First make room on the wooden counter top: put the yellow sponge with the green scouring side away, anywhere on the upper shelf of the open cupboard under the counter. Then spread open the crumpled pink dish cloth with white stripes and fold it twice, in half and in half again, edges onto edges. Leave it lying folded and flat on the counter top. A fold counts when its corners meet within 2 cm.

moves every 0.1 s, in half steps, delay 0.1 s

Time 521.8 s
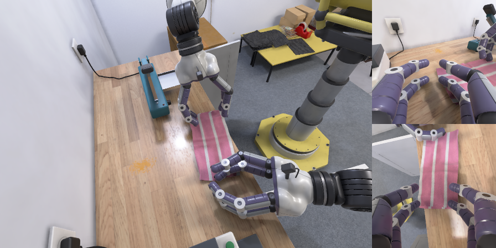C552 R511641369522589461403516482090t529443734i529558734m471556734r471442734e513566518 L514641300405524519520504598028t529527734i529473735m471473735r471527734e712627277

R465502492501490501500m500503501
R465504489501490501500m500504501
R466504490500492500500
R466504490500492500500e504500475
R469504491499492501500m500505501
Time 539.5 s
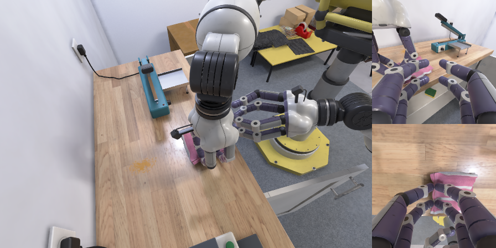C552 R510644326500600500466500594000t529489736i529514736m471513736r471487736e552559436 L537633357407527525526500597028t529527734i529473735m471473735r471527735e715656293

hold
hold
hold
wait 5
L483502505503496500500
L464502512506494500500
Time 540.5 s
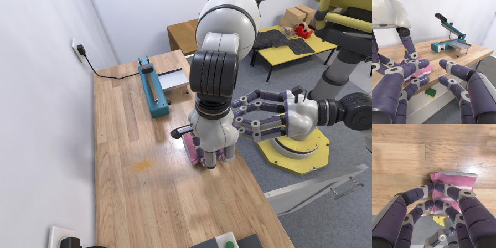C552 R510644326500600500466500594000t529489736i529514736m471513736r471487736e552559437 L537633357407527525526500597028t529527734i529473735m471473735r471527735e715656293

L453504514507492502500
L454504513507490502500
L456504514507490502500
L457504513507492502500
L469512508504494502500
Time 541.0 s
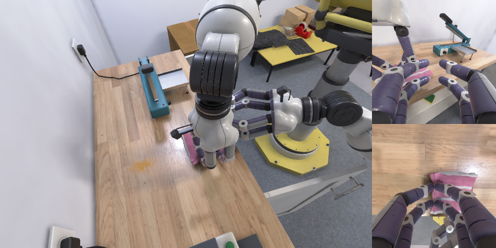C552 R510644326500600500466500594000t529489736i529514736m471513736r471487736e552559436 L526634360406525521520494598028t529527734i529473735m471473735r471527735e705662302

L481518504503496503500
L493520501
R500500500 L496522501
L497520500500498500500
L497518500
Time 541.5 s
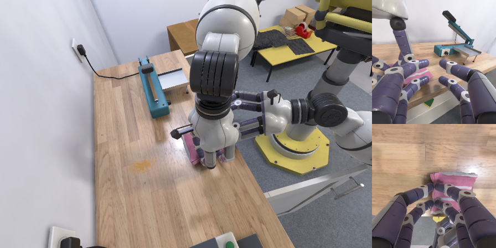C552 R510644326500600500466500594000t529489736i529514736m471513736r471487736e552559437 L521638361405524519517491598028t529527734i529473735m471473735r471527735e703665307

L494512503
L491506505
L490502510
L491502508
L491502508
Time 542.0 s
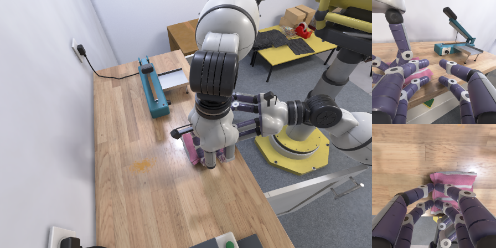C552 R510644326500600500466500594000t529489736i529514736m471513736r471487736e552559437 L520641362405524518516491598028t529527734i529473735m471473735r471527735e702667309

L490502510
L490502510
L491502508
L494502505
hold
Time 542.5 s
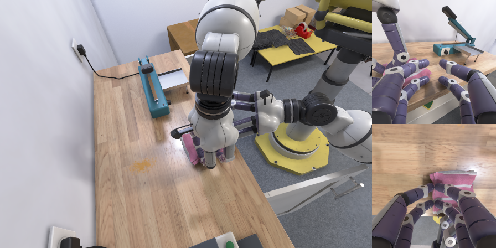C552 R510644326500600500466500594000t529489736i529514736m471513736r471487736e552559437 L517641364405524518516492598028t529527734i529473735m471472735r471527735e699667311

hold
Lm500501500
L499500501
L501490499500504500500
L504478499500508500500
L504470496500510500500
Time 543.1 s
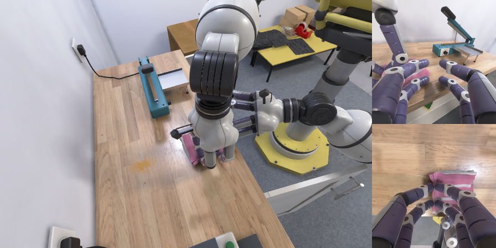C552 R510644326500600500466500594000t529489736i529514736m471513736r471487736e552559437 L517639364405524519518492598028t529527734i529473735m471473735r471527735e699666310

L504474496500510500500
L503484497
hold
L500498500500502500500
hold
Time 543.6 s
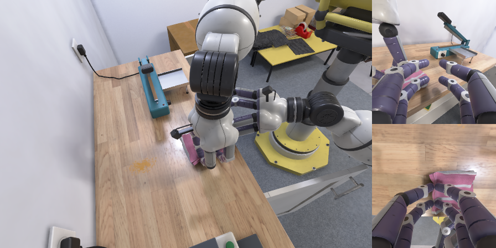C552 R510644326500600500466500594000t529489736i529514736m471513736r471487736e552559437 L518635364406524524523492597028t529527734i529473735m471473735r471527735e699660304

hold
L500500500
hold
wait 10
Le502488487
Le502468470
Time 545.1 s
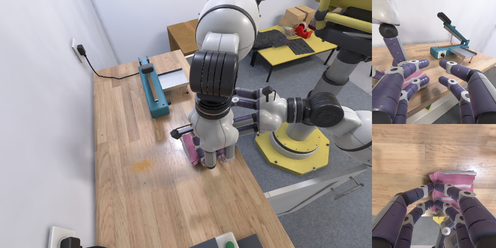C552 R510644326500600500466500594000t529489736i529514736m471513736r471487736e552559437 L518635364406524525523492597028t529527734i529473735m471473735r471527735e699660304

Le503452459
Le501446455
Le500444456
Le500442459
Le500440462
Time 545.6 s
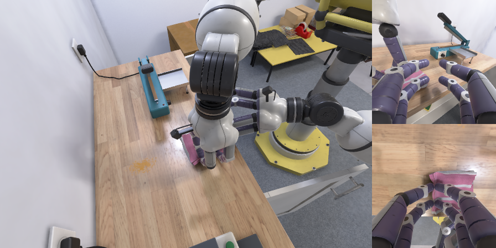C552 R510645326500600500466500594000t529489736i529514736m471513736r471487736e552559437 L518635364406523524523492597028t529527734i529473735m471473735r471527735e699649295

Le498454472
hold
hold
hold
hold
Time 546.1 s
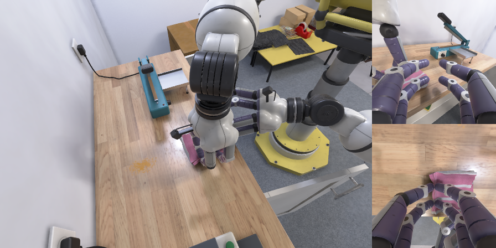C552 R510644326500600500466500594000t529489736i529514736m471513736r471487736e552559437 L518635364406524524523492597028t529527734i529473735m471473735r471527735e699641290

L486506505500496500500
L471510510500494500500
L464514514500492500500
L467512512500490500500
L478514509
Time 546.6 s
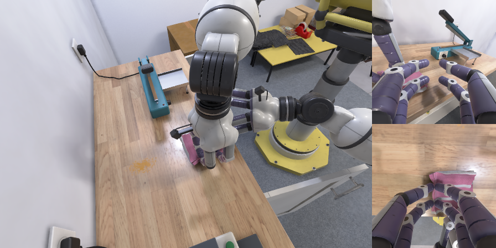C552 R510644326500600500466500594000t529489736i529514736m471513736r471487736e552559437 L512637366405524521519492598028t529527734i529473735m471473735r471527735e694644294

L490516504
L497518500
L499516501501498501500
L500510503
hold
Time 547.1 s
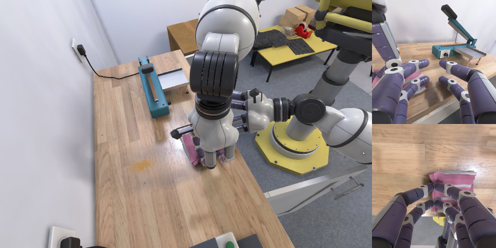C552 R510644326500600500466500594000t529489736i529514736m471513736r471487736e552559437 L510641367405524518517491598028t529527734i529473735m471473735r471527735e692649299

hold
hold
L506504500m500499500
L511504503
L514506503
L515504505
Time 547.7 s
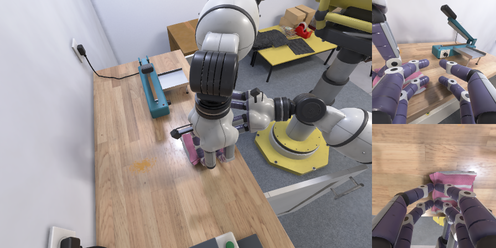C552 R510644326500600500466500594000t529489736i529514736m471513736r471487736e552559437 L511641367405524518517492598028t529527734i529473735m471473735r471527735e693650299

L515504505
L513504505m500501500
hold
hold
hold
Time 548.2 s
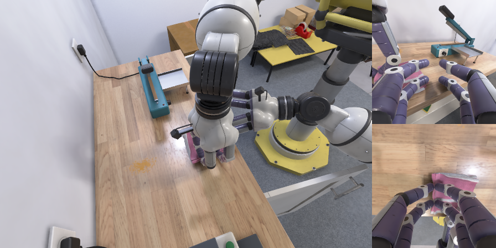C552 R510644326500600500466500594000t529489736i529514736m471513736r471487736e552559437 L514641368404524518517492598028t529527734i529473735m471472735r471527735e695652299

hold
Lm500502499
hold
hold
Lm500502500
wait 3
L501504501
hold
hold
R500500503i500456475
R497500506t500522487i500467482m500467482r500533482
R496500507t500502495i500491493m500492493r500508493
R497500508t500486498i500511498m500512498r500488498
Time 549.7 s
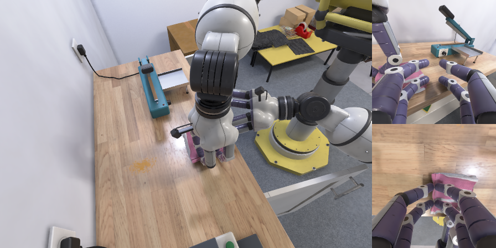C552 R510644327500600500466500594000t529489735i529514735m471513735r471487735e551559437 L514641368405524518517492598028t529527734i529473735m471473735r471527735e695651299

R498500507t500483500i500515500m500516500r500484500
R497498506t500483501i500518502m500518502r500482502
R497498506t500494500i500508501m500508501r500492501
Rt500500501i500501500m500501500r500499500
Rt500502500
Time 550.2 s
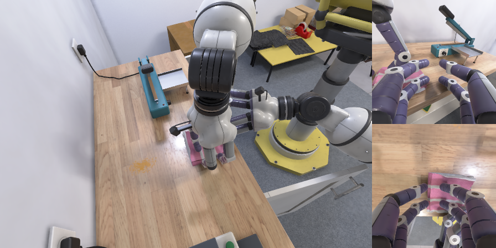C552 R509644328500600500466500594034t529470734i529529734m471529734r471470734e549557440 L514641368405524518517492598028t529527734i529473735m471473735r471527735e695652299

R500498500t500501500
R497488500 Lm500501500
R496474498 Lm500499500
R496466498 Lm500499500
R496468498
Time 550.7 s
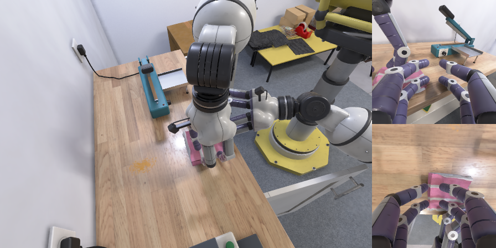C552 R509640328500600499466501594031t529472734i529528734m471528734r471472734e549557440 L514641368405524518517492598028t529527734i529473735m471473734r471527735e695652299

R494470500
R493472498
R494482500
hold
hold
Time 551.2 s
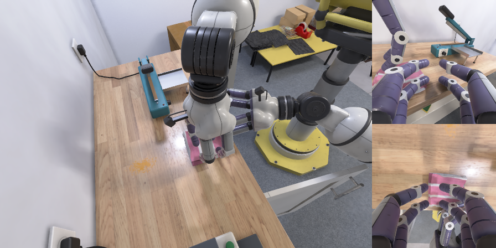C552 R508634328500600500466500594031t529472734i529528734m471528734r471472734e552554438 L514641368405524518517492598028t529527734i529473735m471473734r471527735e695652299

hold
R490502515504494507500t500504500i500496500m500496500r500504500
R479504533510488513500e489474521
R473504544512484519500t500504500i500496500m500496500r500504500
R469506549514482520500t500504500i500496500m500496500r500504500
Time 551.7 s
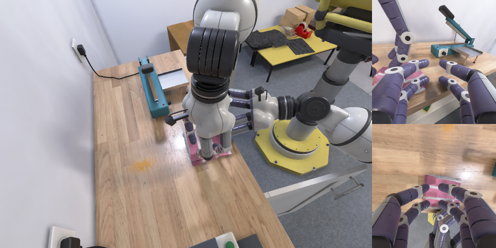C552 R504635333493600504461494592024t529476734i529525734m471525734r471475734e551552440 L514641368405524518517492598028t529527734i529473735m471473734r471527735e695652299

R469506549514482520500t500504500i500496500m500496500r500504500
R470508550515484519500t500504500i500496500m500496500r500504500
R477510543511488514500t500504500i500496500m500496500r500504500
R482514539508492509500t500504500i500496500m500496500r500504500
R486518535506496503500t500504500i500496500m500496500r500504500
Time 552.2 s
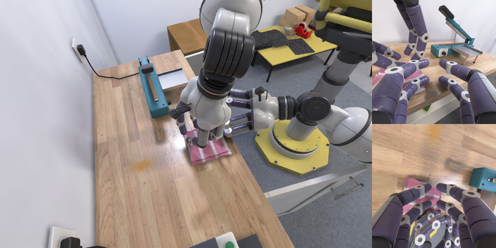C552 R496637345475596512450476584012t529482734i529519734m471519734r471481734e546544449 L514641368405524518517492598028t529527734i529473735m471473734r471527735e695652299

R493518528503498500500t500504500i500496500m500496500r500504500 Lm500500501
R497518520t500504500i500496500m500496500r500504500
R497518514t500504500i500496500m500495500r500504500
R498518507t500504500i500496500m500495500r500505500
R500518503t500504500i500496500m500495500r500505500
